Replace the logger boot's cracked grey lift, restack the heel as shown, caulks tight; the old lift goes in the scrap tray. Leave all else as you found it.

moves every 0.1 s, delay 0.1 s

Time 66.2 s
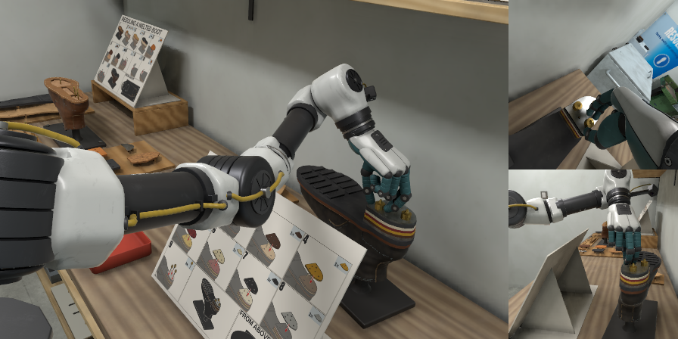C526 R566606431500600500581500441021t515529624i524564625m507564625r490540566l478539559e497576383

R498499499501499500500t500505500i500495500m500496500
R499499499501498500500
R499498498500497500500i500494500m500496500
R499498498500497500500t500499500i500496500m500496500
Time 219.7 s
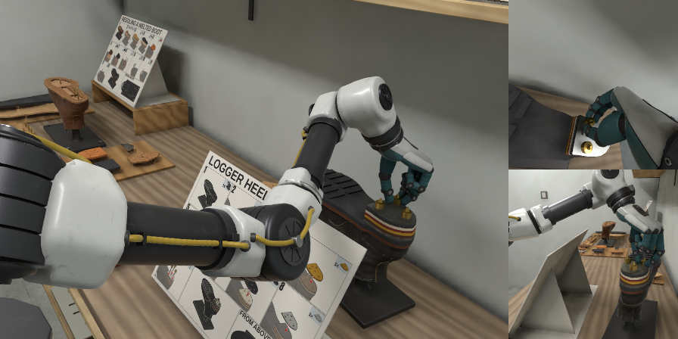C526 R575606436500600499597501525010t516533624i524559625m506558625r490540562l479539556e510587365

R499498499500450500500
R499498499500450500500t499512496i499494498r500501498l500501498
R499498499501453500500
R499497499501457501500
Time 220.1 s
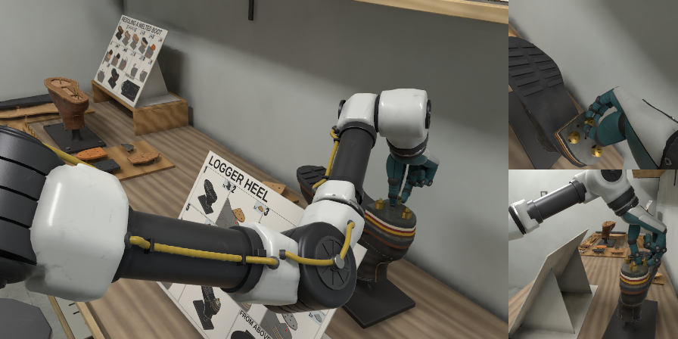C526 R575606435500600499551501586010t516534624i524560625m506558625r490540558l479540553e520584352

R499497499501461501500r500501499l500501499
R499497499501466500500
R499497499501473500500
R498497499500484500500t498511496r499501499l500501499
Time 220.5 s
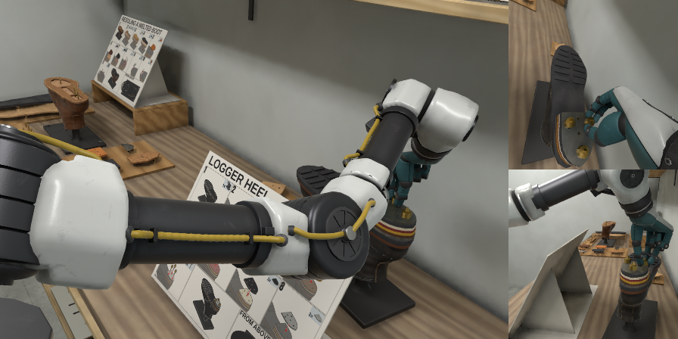C526 R575606435500600500498500600010t517534624i524560625m506558625r490541557l478541552e522575357

hold
hold
R499497498500512500500t498511497i499495499r500501499
R499497498500523500500t499505499i500498500m500498500
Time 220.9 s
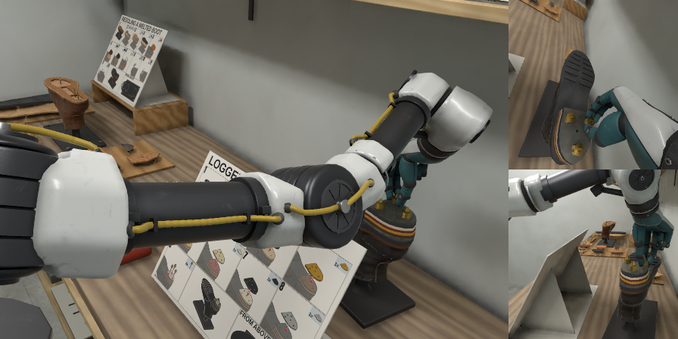C526 R575606435500600500484500599010t516534624i524560625m506558625r490542556l478542551e521569362

R498497498500532499500t500499500i500501500m500501500r500499500
R499498498501538500500t501497500i500503500m500502500r500499501
R498498499501542500500i500503499m500503499
R498498499500546500500t501498500
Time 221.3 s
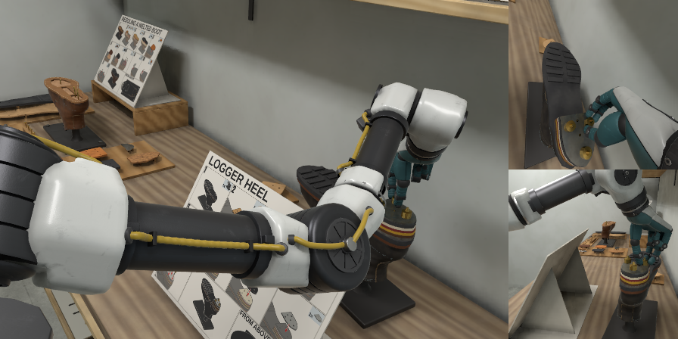C526 R575606435500600499517501598013t516532624i524561625m506560625r490542556l478542551e522580352

R497499500500549500500i500501500
R497499500500551500500t500499500m500502500r500500503l500500502
R498499500500551500500t499499500i500501501m500502501r500499504l501498505
R498499500499552500500l500499503
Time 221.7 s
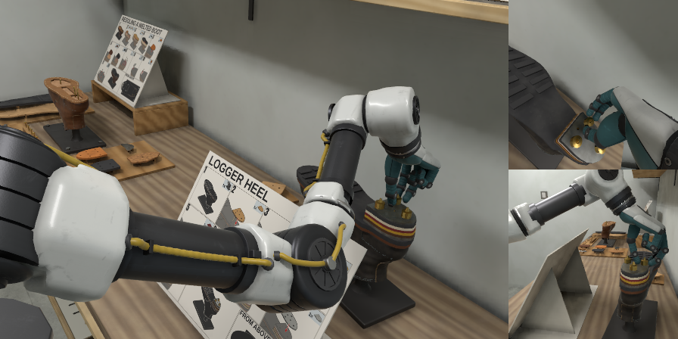C526 R575606435499600501579500561018t516530624i524563625m506562625r490541557l478542551e516587356

R498498500499549500500r500499505l501498505
R497498500499543500500m500501500r500500504
R497498499499533499500
R497498498499518500500r500500502l500500502
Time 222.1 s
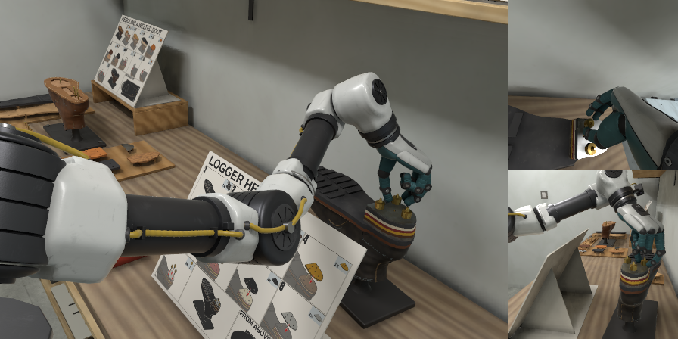C526 R575606436499600501600501497020t515529624i524564626m506564626r490540563l479539557e504583374

R498498498499506500500
hold
Rr500500501
Rt500502500i499497500m500497500
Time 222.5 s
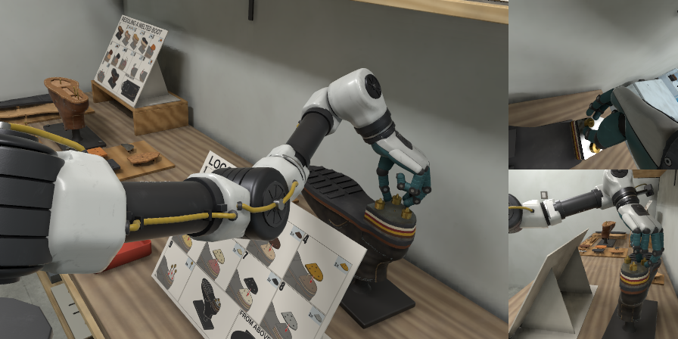C526 R575606436500600500598500481020t515529624i524564626m506565625r490540565l478539559e502578378

R498498499500499500500t500504500i499494500m500495500
R498498499500498500500i500494500m500495500
R498498498500498500500t499504500i500495500m500495500
R499498498500498500500t500502499i500498499m500499499
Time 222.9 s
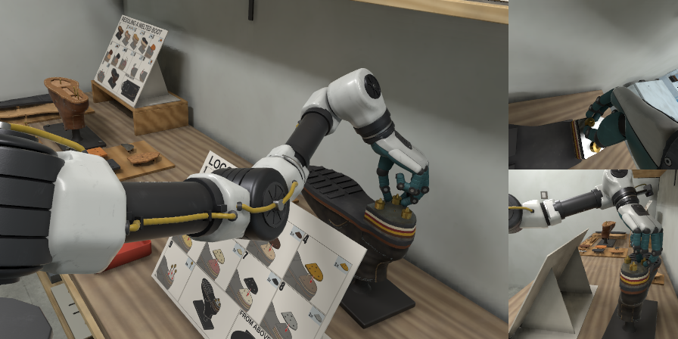C526 R575606436500600500598500482014t515531624i524560626m506561625r490540566l478539559e502579378

R499498498500496500500t500507498i499497498m500498498r500500498l501500499
R498498498500494500500t501511497i499495498m500497498r500500497l501500497
R499497498500486500500
R499497498500476500500i499494498m500496499r500500497
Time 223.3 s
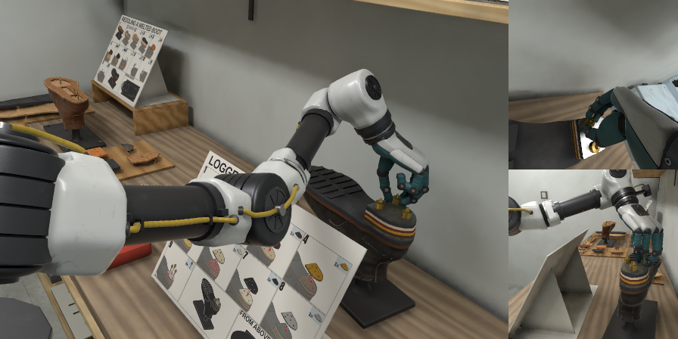C526 R575606436500600500599500488011t516533624i524559625m506559625r490540564l479539558e503580376

R500498498500466500500t500508498r500500497l500500498
R499498498501457500500t500510497l500500498
R499498498501452500500t500512496i499493498m500496498r500500497l500501498
R499498498500450500500l501501498
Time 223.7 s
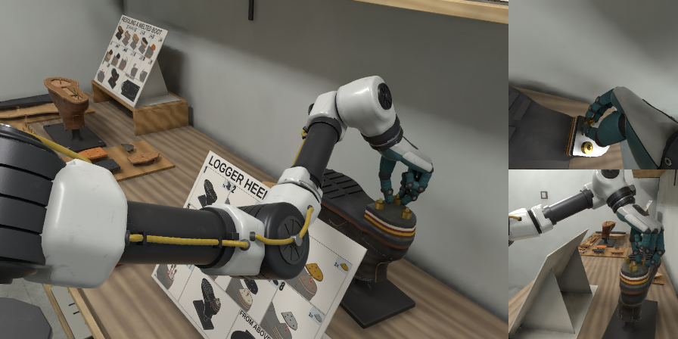C526 R575606436500600500595500531010t516533624i524559625m506558625r490540561l479540555e509587365

R499498499500451500500r500501497l500501498
R499498499501451500500l500501498
R499498499501454501500
R499498499501456501500r500501499l500501498
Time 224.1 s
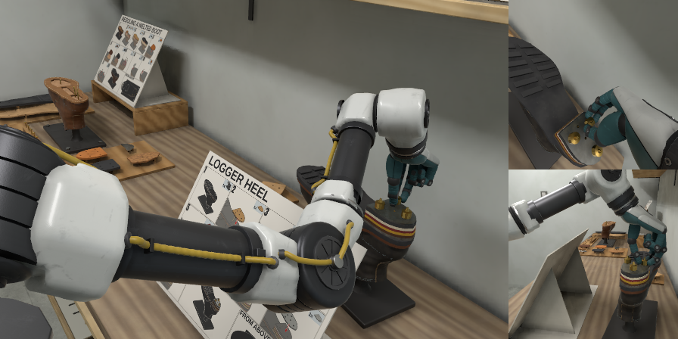C526 R575606435500600499553501585010t516534624i524559625m506559625r490541558l479541552e520584352

R499498499501460500500
R499498499501465500500
R499498499500471500500t499511497r499501499
R498498499500483500500
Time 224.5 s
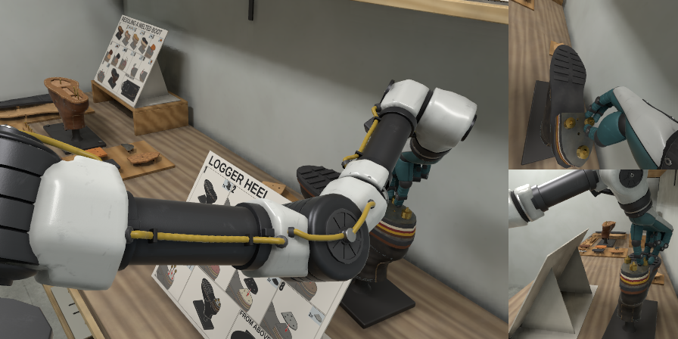C526 R575606435500600500500500600010t517534624i525559626m506559624r490542557l478542551e522575357

hold
R498498498500499500500
hold
hold
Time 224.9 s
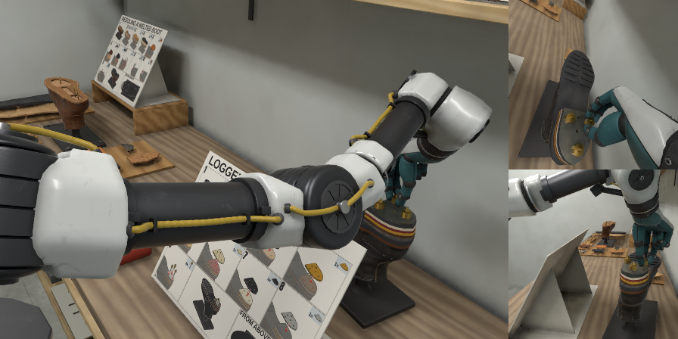C526 R575606436500600500484500599010t517534624i524558625m506558624r490542556l478542551e521569362

Rt498507498i498495498m500499500r500501500
Rt499503499i499498499
Rt501500500i501500500m500500499r500499500
Rt500498500i501502500m500502500r500499500
Rt500496500i500504500m500504500
Rt499494500i500508500m500507501r500499502l500499502
Rt499495500i499507500r500499504l500499503
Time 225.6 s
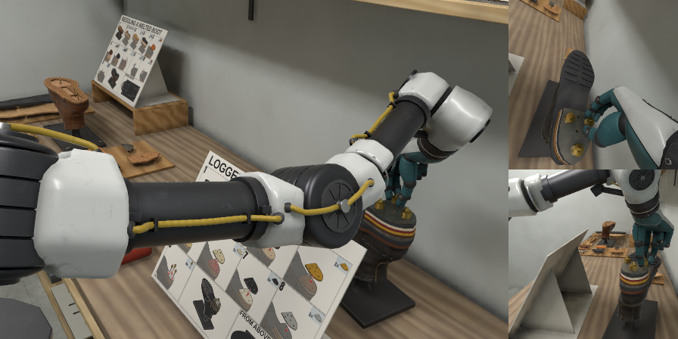C526 R575606436500600500484500599015t517531624i525561625m506561625r490542556l478542550e521569362

Rt499498500i499504500l501498506
Rr500499506l500499504
hold
Rr500500504l500500502
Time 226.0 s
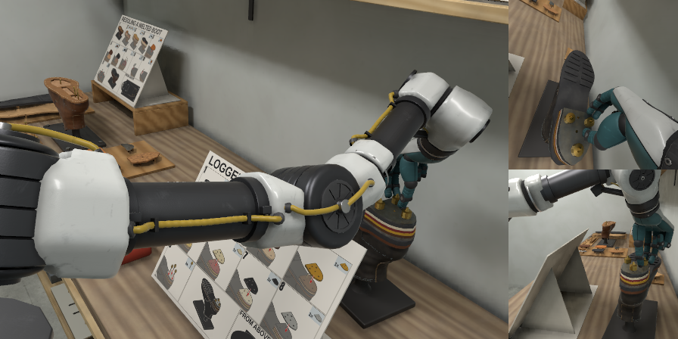C526 R575606436500600500484500599025t516527624i524567625m506566625r490540561l478540556e520569362

R498498498500508500500r500500502
R499498498500519500500r500500502
R498498498500529500500l501500502
R497498498501536500500
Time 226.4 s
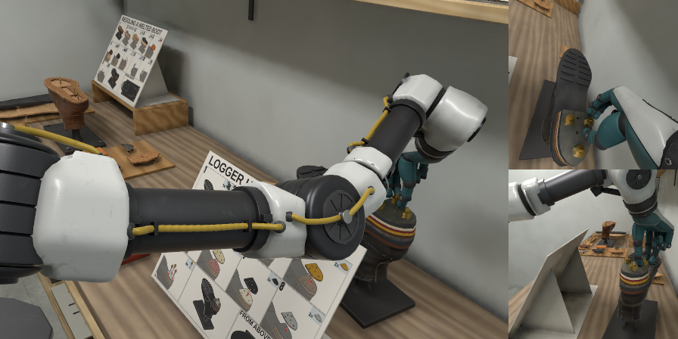C526 R575606436500600499496501600025t516527624i524567625m506567625r490540565l478540558e521573359

R497498498501540500500
R497498499500544500500l500499501
R498498500500548500500
R498499500500551500500
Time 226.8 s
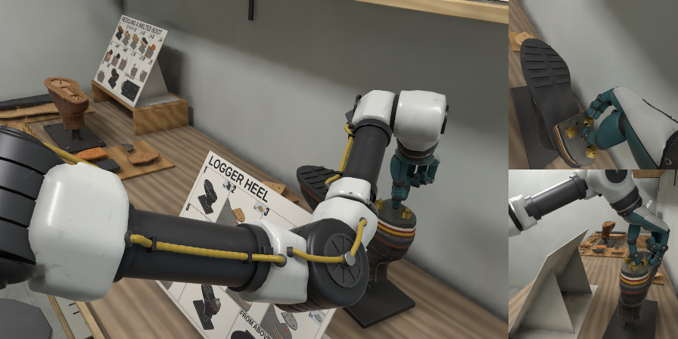C526 R575606435500600500549500587025t516527624i524567625m506567625r490540566l479539559e521583351

R498499500500552500500
R498499500499552500500
R498498499499550500500
R497497499499545500500
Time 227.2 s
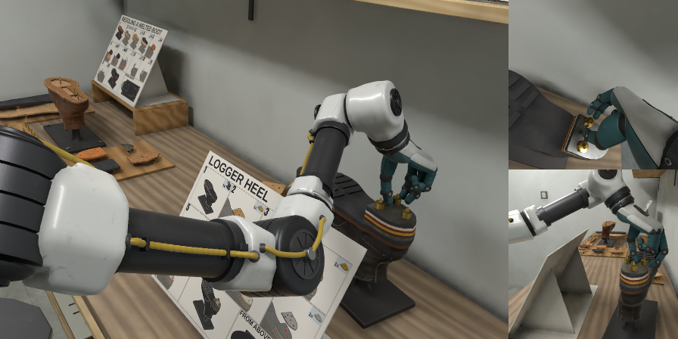C526 R575606435499600501594500533025t516527624i524567625m506567625r490540566l478539560e510587364

R497497499499537500500
R497498499499522500500
hold
hold
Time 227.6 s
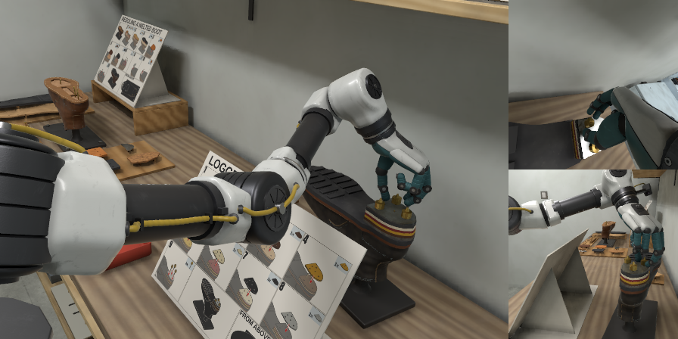C526 R575606436500600501598501482025t516527624i524567625m506567625r490540566l478539560e502579378

hold
R499498499t499510500i500490500m500495500
R499498499500498500500
Rt500505500i500494500m500495500
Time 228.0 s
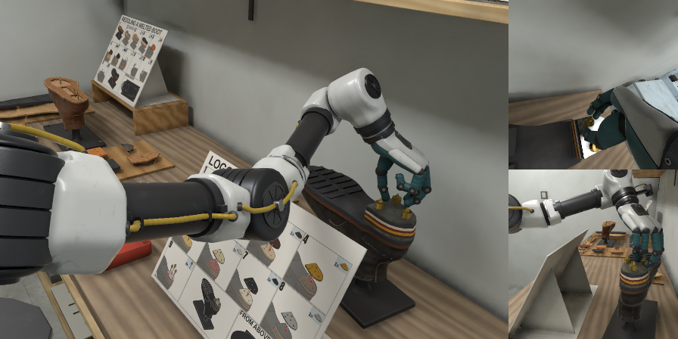C526 R575606436500600500598500481022t515529624i524566626m506566625r490540566l478539560e502579378

R499498498500497499500t500499500i500497500m500495500
R499498498500496500500t501504499i499497499m500499499
R499498498500492500500t501510497i499495498m500498498r500501498l500501498
R499498498500483500500t501515496i499493498m500497498r500500497l501500497
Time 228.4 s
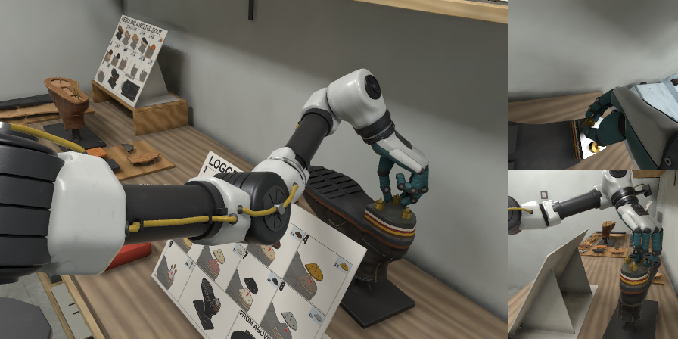C526 R575606436500600500599500486013t515532625i524559626m506560625r490540566l478539560e502580377

R499498498500473500500t501515495m500496498r500500497l501501497
R500498498500463500500i499493498r500500497l501501497
R500498498500456500500r500500497
R500498498500451500500i498493497r500500497l500500498
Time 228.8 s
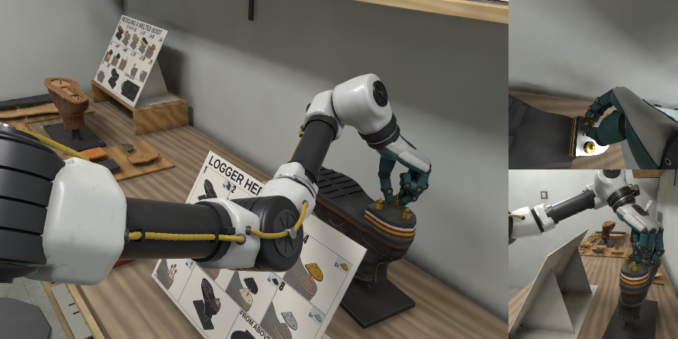C526 R575606436500600500598500520010t515534624i524559626m507560624r490540563l479540556e507586368

R500498498501451500500r500500497l500500498
R499498498501451500500
R499498498501451500500t500513496r500501497l500501498
R500498499501454501500
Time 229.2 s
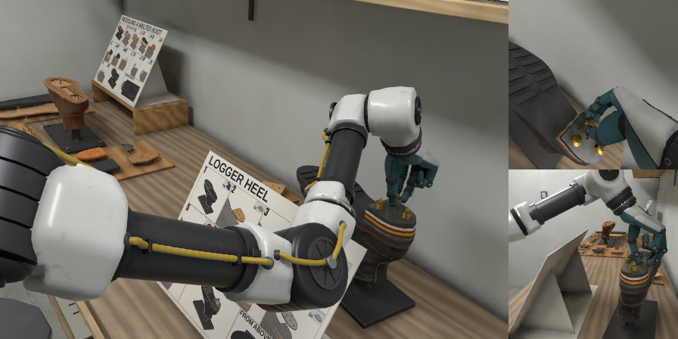C526 R575606435500600499570500572010t515534624i524559626m507560624r490540559l479540554e518585353

R500497499500457501500
R499497499500461500500r500501499l500501498
R500498499501466500500
R499498499501475500500
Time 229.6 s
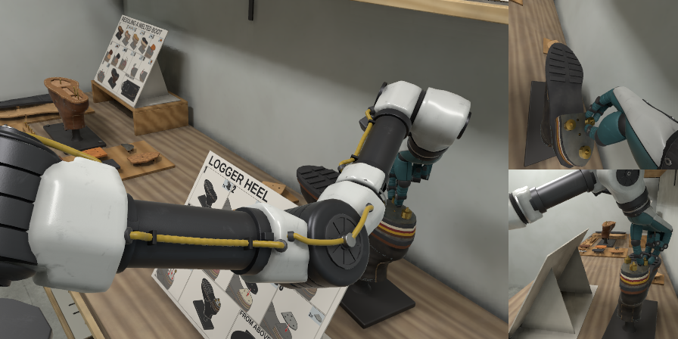C526 R575606435500600499507501600010t515535624i524559626m507560624r490541557l478541552e522576356

R498497499501487500500r499501499
hold
hold
Rt500509497i499494498
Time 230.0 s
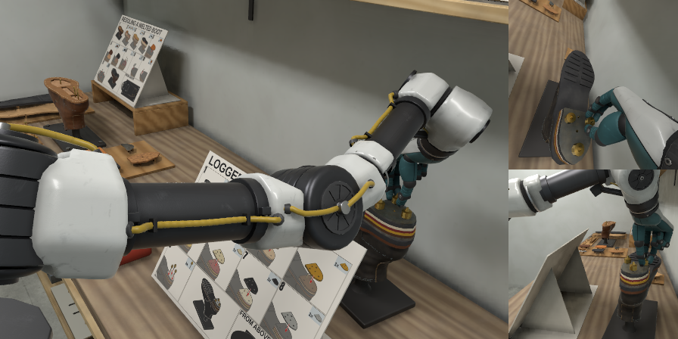C526 R575606435500600500484500599010t515534624i524559626m507560624r490542556l478542551e521570362

Rt500503499i500498499m500499499
Rt500499500i500501500m500501500
Rt500497500i500504500m500503500
Rt500495500i500505500m500505500
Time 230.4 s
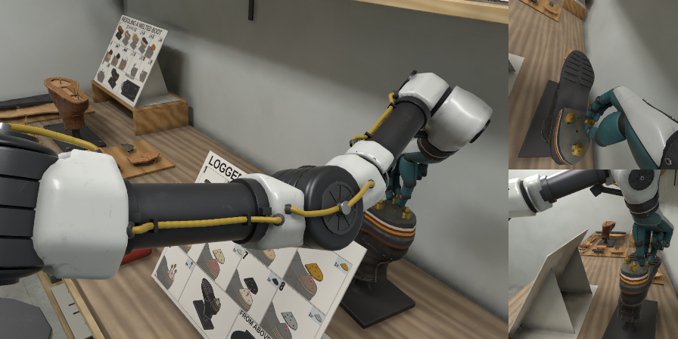C526 R575606435500600500485500599012t515533624i525560625m507560624r490542556l478542551e521570362

Rt500493500i500509500m500507501r500499504l500498504
Ri499506500m500505501l500499503
R497498498t500497500i499503500r500500505l501498506
Rr500499505
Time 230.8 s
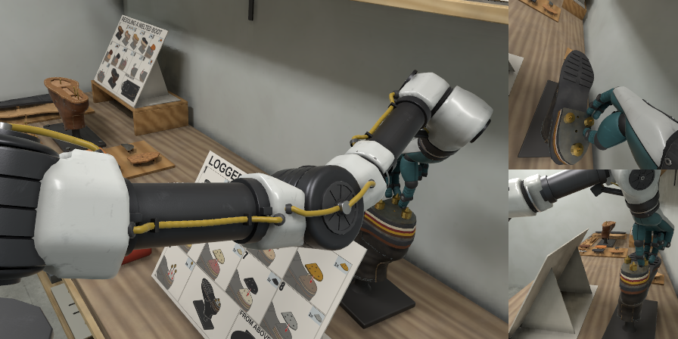C526 R575606436500600500485500599026t515526624i524568626m507567625r490541559l478540553e521570362

Rr500500504l500500503
R498497498l500500502
R498493498r500500502l500500502
R497489498l501499502
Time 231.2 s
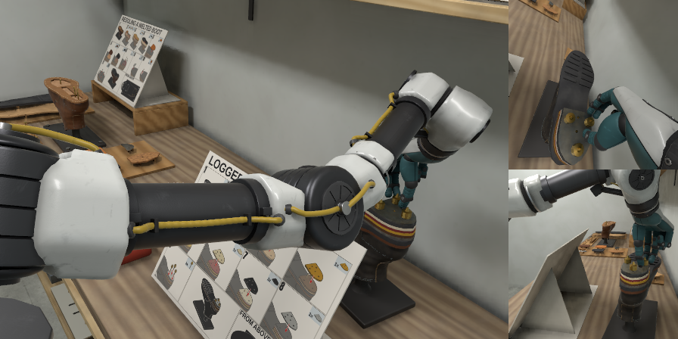C526 R575606436500600500485500599027t515526624i524568625m507568625r490541564l478540558e521570362

R497484498
R497483498500501500500r500499501
R497487497500506500500
R497494496500514500500
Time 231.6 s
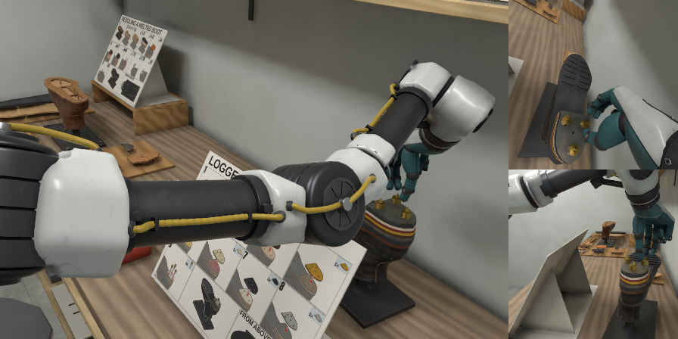C526 R575602436500600500485500599027t515526624i524568625m507568625r490541565l479539559e521568362

R497498493500524500500
R496497492500533500500
R494496492500538500500
R493495492500542500500
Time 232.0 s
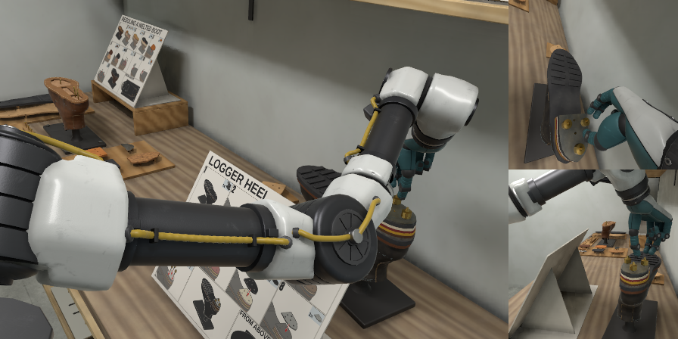C526 R575600434500600499516501599027t515526624i524568625m507568625r490540566l479539560e524577352

R494495492500544500500
R495496492500545500500
R496496493500542500500
R497496495500531500500
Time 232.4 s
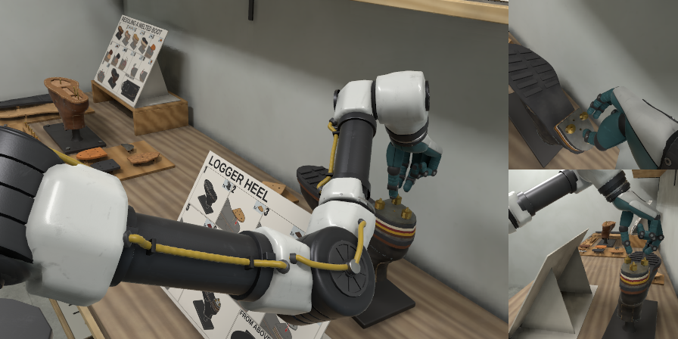C526 R573599431500600500569500572027t515526624i523568625m507568625r490540566l479539560e522584348

R497497497500519500500
hold
hold
hold
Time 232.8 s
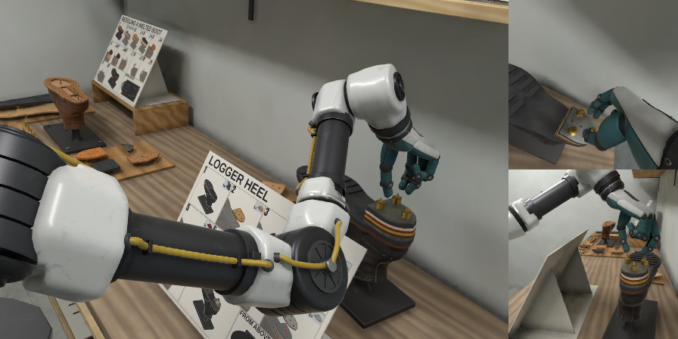C526 R572598430500600501588500547027t515526624i523568625m507568625r490540566l479539560e517587354

hold
R498498499500501500500
Rt500498501i500504501m500501501
R499498499500500500500t500488502i500515502m499510502r500499509l501499503
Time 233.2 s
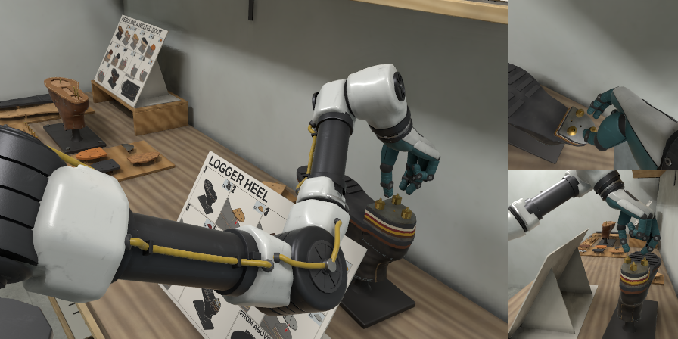C526 R572598429500600500588500547027t515526624i523568625m507568625r490540566l479539560e517587354

Rt500474501i499526501m499523502r499507535l501499520
R499498499t500468498i498528499m498528501r498533553l498518543
Rt500474497i498523497m498528498r498560544l493553543
Rr499555521l491562522
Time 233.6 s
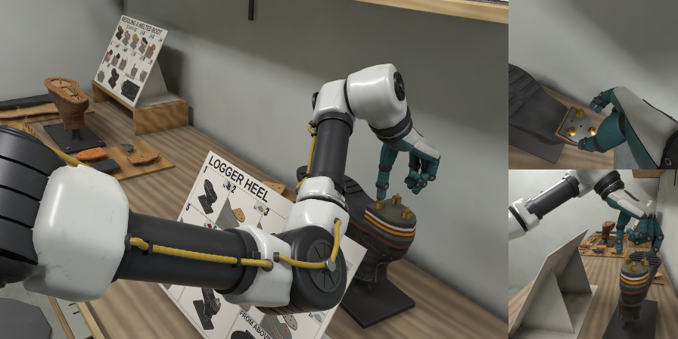C526 R572598429500600500588500547073t515503626i523593627m506589628r489546602l480538582e517587354

Rl495543501
Rr500515498l500517495
Rm500501500r500508498l501507497
Rt500506501i500497500m500496500r500500499l501500500
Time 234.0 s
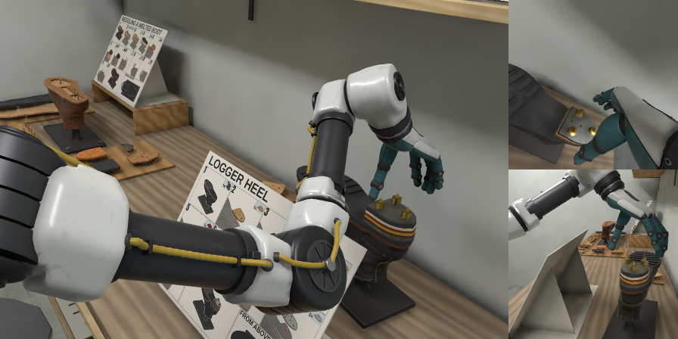C526 R572598429500600500588500547096t515488623i521604625m504606625r488602623l472599605e517587354

R498503499t500509501i500496500m500490500r500492500l500497502
R498509499i500497500m500495500r500495500
R499521500t500505500i500501499m500495500r500496500l500497501
R499531501t500502500m500497500r500497500
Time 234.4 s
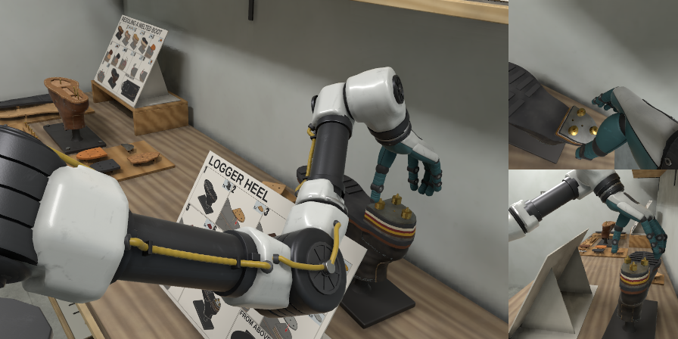C526 R572600429500600500588500547086t515496624i521596627m504598625r488599622l472598606e517588353

R499534500i500504498
R500530499t500503500i500507498m500499500
R500520498t500510501i500503499m500498500
R499511499t500499500i500503498m500499500
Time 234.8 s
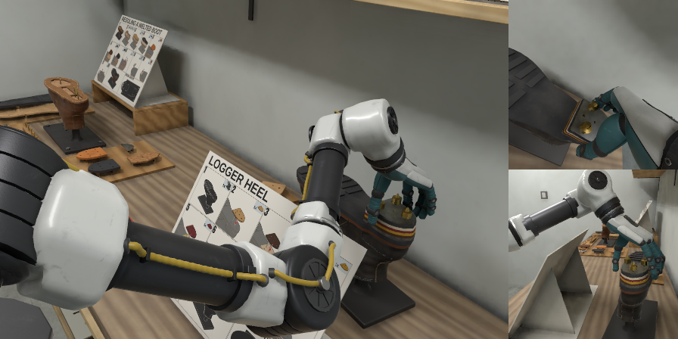C526 R572613430500600500588500547082t515499624i521596627m504596625r488596622l473596606e515592351

R499503499i500502499
Ri500504498m500501500
R499498499t500498500i500504498
Ri500504498
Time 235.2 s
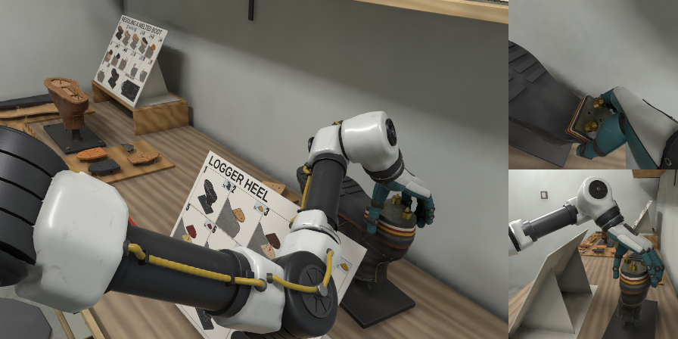C526 R572617430500600500588500547082t515498624i521595627m504596625r488596622l473596606e514594350

Ri500504498
Rt500508501i500505499m500498500r500498500l500499501
Rt501521500i500498500m500494500
Rt500501500i501506498m500498500l500495502
Rt500495499i500496498m500488500r500489500l500491503
Ri500508498m500488500r500489500l500491502
